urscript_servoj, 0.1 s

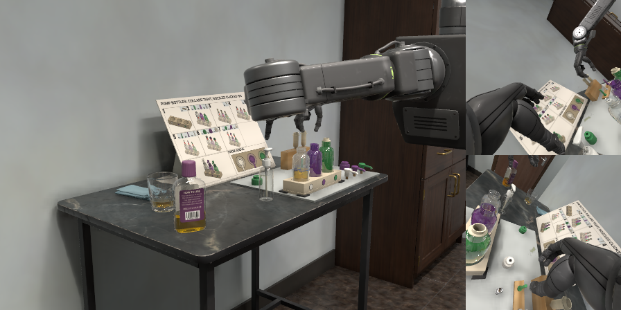R joints 97 58 -105 99 105 -43 -20, 548 -197 159, 2 2 -100, 58 82 3, 36, tips 12 15 104, 19 64 105, 5 64 105, -8 34 55, -18 33 50. L joints 78 76 -92 134 8 -18 74, 476 135 220, 47 -43 -77, -57 51 -64, 80, tips 13 7 104, 18 -86 105, 3 -85 106, -11 -86 103, -24 -86 87. Torso joints 651. Base. Camera -310 1153 397, 65 -73 -20, -75 -66 -1
servoj([1.6969, 1.0036, -1.8251, 1.7269, 1.8306, -0.7582, -0.3543]) # right
rq_move(141) # right
set_thumb([0.012, 0.015, 0.104]) # right
set_index([0.019, 0.064, 0.105]) # right
set_middle([0.005, 0.064, 0.105]) # right
set_ring([-0.008, 0.034, 0.055]) # right
set_little([-0.018, 0.033, 0.050]) # right
servoj([1.3674, 1.3291, -1.6081, 2.3421, 0.1421, -0.3056, 1.2842]) # left
rq_move(2) # left
set_thumb([0.013, 0.007, 0.104]) # left
set_index([0.018, -0.086, 0.105]) # left
set_middle([0.003, -0.085, 0.106]) # left
set_ring([-0.011, -0.086, 0.103]) # left
set_little([-0.024, -0.086, 0.087]) # left
set_torso([0.651])
set_base([0.000, 0.000, 0.0000])

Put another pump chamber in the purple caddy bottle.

servoj([1.6226, 0.8890, -1.7616, 1.3830, 1.9604, -0.8420, -0.5554]) # right
rq_move(140) # right
set_middle([0.005, 0.063, 0.105]) # right
set_little([-0.018, 0.033, 0.049]) # right
servoj([1.3631, 1.3297, -1.6046, 2.3414, 0.1359, -0.3031, 1.2894]) # left
set_thumb([0.013, 0.007, 0.105]) # left
set_middle([0.004, -0.086, 0.106]) # left
set_ring([-0.011, -0.086, 0.102]) # left
set_little([-0.023, -0.086, 0.087]) # left
set_base([0.000, 0.000, -0.0001])
